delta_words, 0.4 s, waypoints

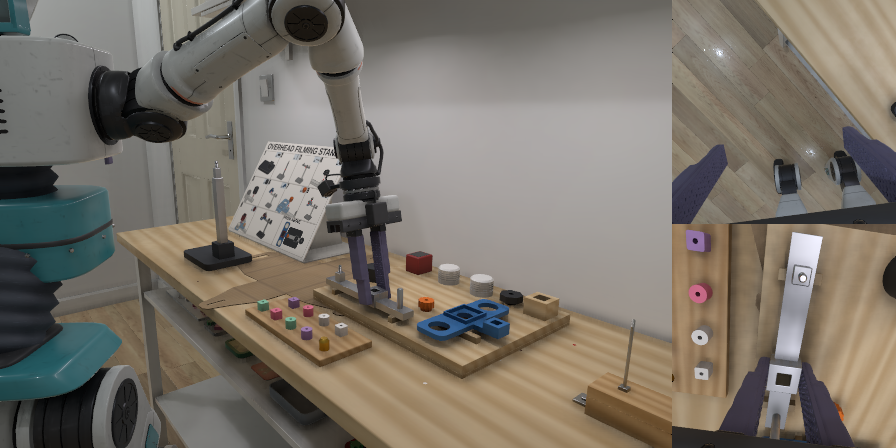R 63 312 793, 12 98 -17, 81 0 59, 32. L -632 113 1202, 0 100 0, 100 0 6, 128. Base. Camera 359, 0 23 97, 100 1 0

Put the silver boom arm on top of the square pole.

R up 11 tipaway 0 close 32 B500500500
